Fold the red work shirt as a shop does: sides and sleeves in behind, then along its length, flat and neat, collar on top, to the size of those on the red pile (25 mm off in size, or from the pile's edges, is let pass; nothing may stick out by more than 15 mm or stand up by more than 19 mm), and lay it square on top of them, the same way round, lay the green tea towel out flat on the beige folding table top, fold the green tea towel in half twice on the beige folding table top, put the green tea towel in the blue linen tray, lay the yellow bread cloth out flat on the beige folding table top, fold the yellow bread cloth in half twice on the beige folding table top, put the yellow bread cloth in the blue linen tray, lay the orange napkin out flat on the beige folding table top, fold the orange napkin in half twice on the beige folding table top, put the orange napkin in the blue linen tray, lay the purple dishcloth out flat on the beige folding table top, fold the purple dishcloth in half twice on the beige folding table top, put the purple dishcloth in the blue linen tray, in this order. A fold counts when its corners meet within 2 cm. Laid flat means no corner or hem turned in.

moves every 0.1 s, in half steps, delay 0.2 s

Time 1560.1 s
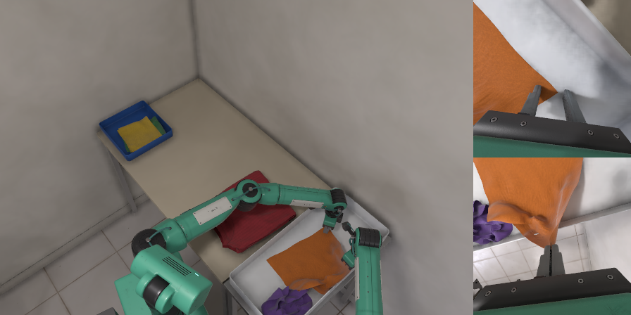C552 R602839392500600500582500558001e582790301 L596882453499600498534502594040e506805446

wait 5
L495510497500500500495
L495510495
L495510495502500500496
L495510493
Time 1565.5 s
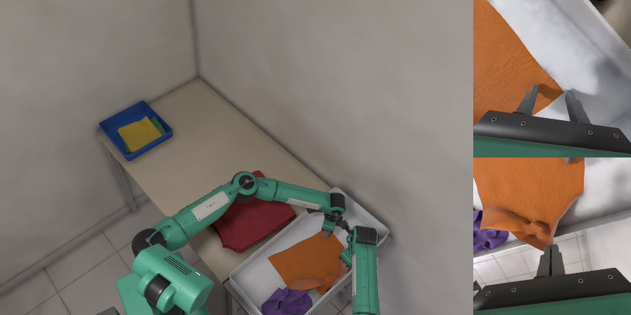C552 R602845396500600500582500558001e581793305 L594878448500600500534499594050e502800451

hold
hold
L500504502498500500500
L503510504
L503514506498500500500
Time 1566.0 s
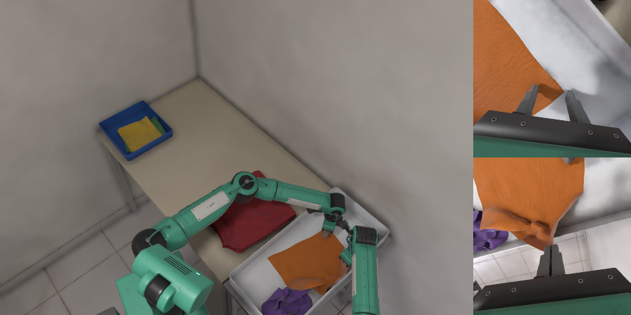C552 R602845396500600500582500558001e581793305 L594878448500600500534500594050e502800451

L503514504498500500500
hold
hold
L498496500500500500500
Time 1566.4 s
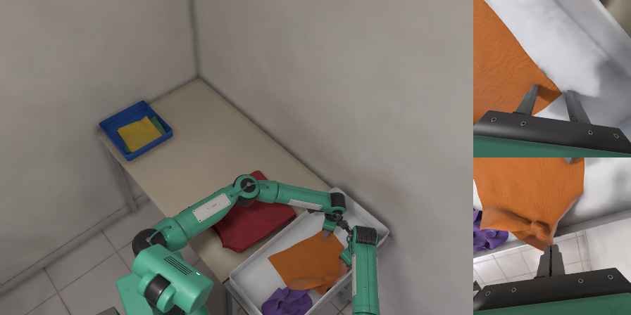C552 R602845396500600500582500558001e581793305 L595881449500600498534502594050e504803449

L498498500
hold
hold
hold
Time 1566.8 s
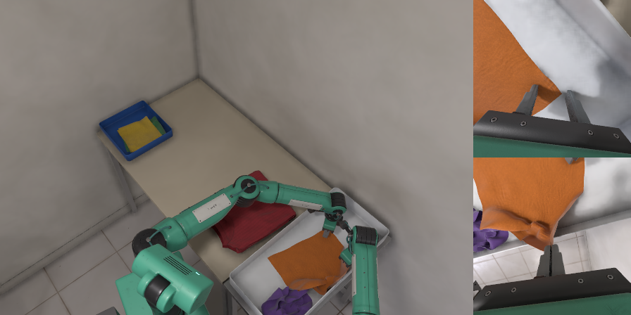C552 R602845396500600500582500558001e581793305 L595881449500600498534502594050e504803449

L496500499
L498506498
L498510498
L498512498
L496514499
L496516499
